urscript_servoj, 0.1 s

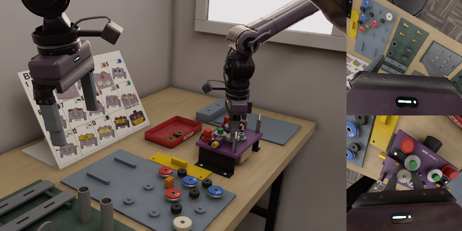R joints 99 46 -125 98 -60 2 -73, 473 -256 89, 0 0 -100, 56 -83 0, 39. L joints 132 43 -137 90 -70 37 152, 524 286 304, -4 -14 -99, -36 93 -11, 110. Torso joints 849. Base. Camera 85 652 541, 51 -77 -38, -82 -57 3
servoj([1.7253, 0.8037, -2.1886, 1.7114, -1.0547, 0.0361, -1.2763]) # right
rq_move(165) # right
servoj([2.3042, 0.7477, -2.3892, 1.5728, -1.2275, 0.6417, 2.6566]) # left
rq_move(0) # left
set_torso([0.849])
set_base([0.000, 0.000, 0.0000])

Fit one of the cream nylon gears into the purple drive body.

servoj([1.7116, 0.8007, -2.1903, 1.7058, -1.0437, 0.0289, -1.2778]) # right
rq_move(179) # right
set_base([0.000, 0.000, 0.0002])
